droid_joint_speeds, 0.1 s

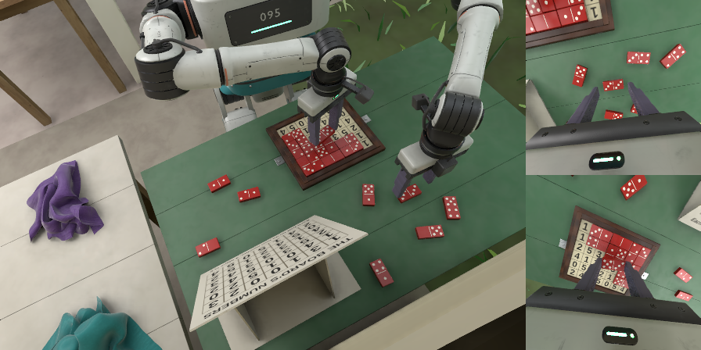R joints 112 4 -98 93 -69 84 62, 374 53 853, 0 -1 -100, 42 -91 1, 54. L joints 110 27 -113 70 -68 84 46, 565 196 833, -1 0 -100, -14 99 0, 69. Torso joints 204. Base. Camera 834 -146 1574, -48 3 -88, 27 96 -12

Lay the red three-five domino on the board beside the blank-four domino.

[0.00, -0.41, -0.05, -0.26, 0.04, -0.10, 0.73, 0.65, 0.00, -0.01, 0.00, -0.01, 0.00, 0.00, 0.00, 0.46, 0.000, 0.000, 0.000, 0.00]
